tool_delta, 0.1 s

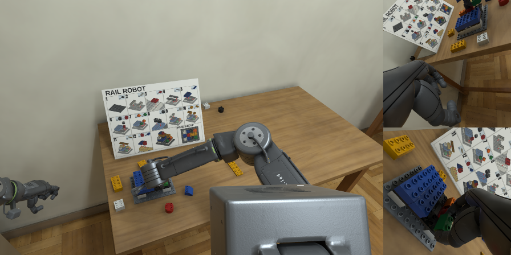R -84 722 541, 26 96 9, -35 0 94, 16, tips 12 20 104, 12 60 105, 5 37 53, -9 36 47, -18 35 42. L -428 690 420, 0 100 0, -49 0 -87, 16, tips 14 -20 91, 14 -59 92, 5 -37 63, -8 -34 55, -18 -33 50. Base. Camera 789, 3 64 76, 100 -4 0

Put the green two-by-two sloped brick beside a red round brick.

R504501510500500500485t501510498i501490498m500500500r500500500l500500500 L500500500500500500500t500500501i500501500m500500500r500500500l500500500 B500500500
